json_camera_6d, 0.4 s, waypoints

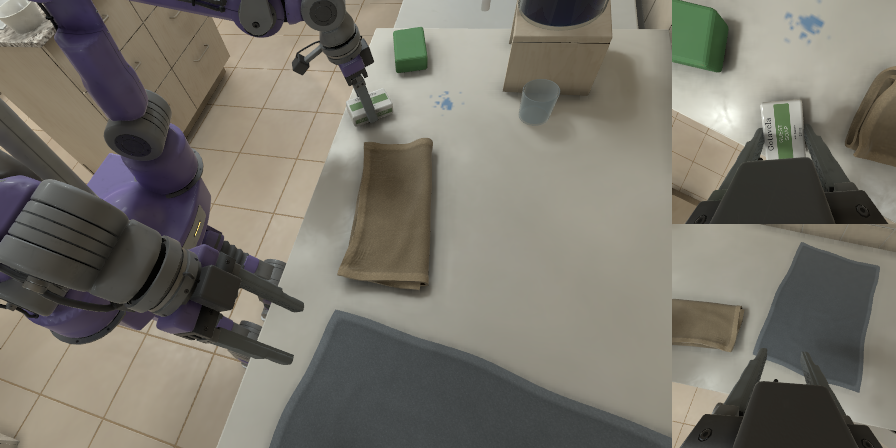R -56 121 460, 66 47 59, -16 85 -49, 49. L 63 -240 822, 35 45 82, 28 79 -55, 55. Camera 594, -18 -52 -84
{"right": {"position": [-0.056, 0.121, 0.460], "rotation": [0.735, -0.231, -0.637, -0.160, 0.855, -0.494], "gripper": 0.049}, "left": {"position": [0.063, -0.240, 0.822], "rotation": [0.895, -0.422, -0.144, 0.281, 0.785, -0.551], "gripper": 0.055}}

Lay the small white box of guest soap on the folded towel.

{"right": {"position": [-0.056, 0.121, 0.460], "rotation": [0.735, -0.231, -0.637, -0.160, 0.855, -0.494], "gripper": 0.049}, "left": {"position": [0.057, -0.252, 0.790], "rotation": [0.895, -0.422, -0.144, 0.281, 0.786, -0.551], "gripper": 0.053}}
